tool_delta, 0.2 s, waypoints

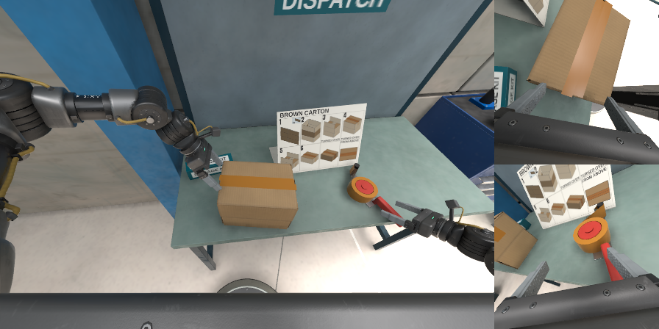R 542 634 292, -52 47 72, 86 26 45, 110. L -99 507 361, 48 87 -13, 7 -18 -98, 110. Base. Head 0 52. Camera 1588, 0 78 62, 100 0 0

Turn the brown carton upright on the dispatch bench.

R511471519512495514500 L492500493493518492500 B500500500
